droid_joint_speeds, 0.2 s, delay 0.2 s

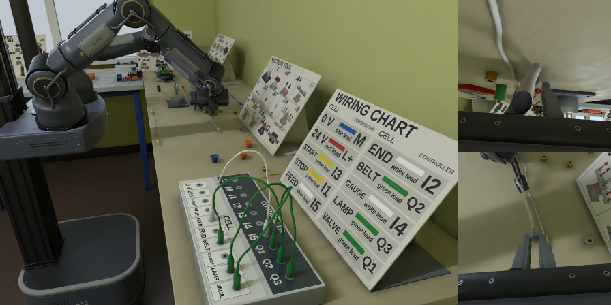R joints 0 52 -6 80 35 47 -109, 584 -92 865, 11 63 -77, 98 -18 0, 11. L joints 1 80 27 63 -90 98 -36, 576 210 800, -3 76 -64, -100 -3 0, 21. Torso joints 503. Base. Camera 337 -1306 1267, 22 88 -42, 97 -25 0

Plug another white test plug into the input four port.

[0.00, 0.00, 0.00, 0.00, 0.00, 0.00, 0.00, 1.00, 0.00, 0.00, 0.00, 0.00, 0.00, 0.00, 0.00, 1.00, 0.000, 0.000, 0.000, 0.00]
